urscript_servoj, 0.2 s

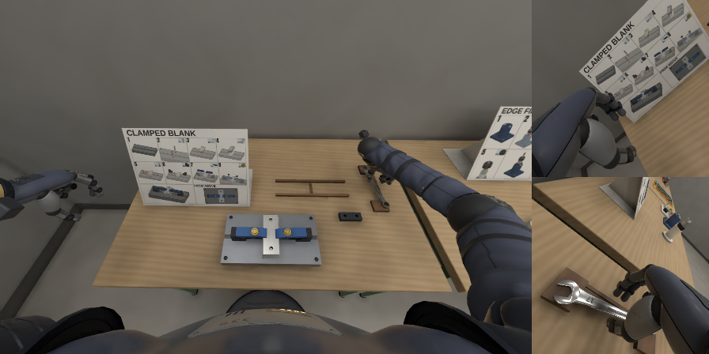R joints 52 41 -67 64 31 -92 116, 574 -459 46, -1 -4 -100, -3 -100 4, 32, tips 15 23 124, 24 70 125, 6 71 126, -10 40 66, -21 39 60. L joints 99 116 -99 132 82 -55 8, 351 429 272, 0 0 -100, -98 18 0, 49, tips 15 -15 124, 24 -78 125, 6 -79 125, -10 -40 66, -21 -39 60. Torso joints 838. Base. Camera 123 -1 680, 59 -1 -80, -1 -100 0
servoj([0.9083, 0.7243, -1.1677, 1.1159, 0.5326, -1.6018, 2.0182]) # right
rq_move(169) # right
set_thumb([0.015, 0.023, 0.124]) # right
set_index([0.024, 0.070, 0.125]) # right
set_middle([0.006, 0.071, 0.126]) # right
set_ring([-0.010, 0.040, 0.066]) # right
set_little([-0.021, 0.039, 0.060]) # right
servoj([1.7282, 2.0171, -1.7193, 2.2985, 1.4395, -0.9668, 0.1319]) # left
rq_move(125) # left
set_thumb([0.015, -0.015, 0.124]) # left
set_index([0.024, -0.078, 0.125]) # left
set_middle([0.006, -0.079, 0.125]) # left
set_ring([-0.010, -0.040, 0.066]) # left
set_little([-0.021, -0.039, 0.060]) # left
set_torso([0.838])
set_base([0.000, 0.000, 0.0000])

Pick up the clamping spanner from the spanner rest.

servoj([0.9090, 0.7249, -1.1671, 1.1177, 0.5339, -1.6047, 2.0165]) # right
set_index([0.024, 0.071, 0.125]) # right
set_index([0.023, -0.078, 0.125]) # left
set_middle([0.006, -0.078, 0.125]) # left
set_ring([-0.010, -0.041, 0.066]) # left
set_base([0.000, 0.000, -0.0001])
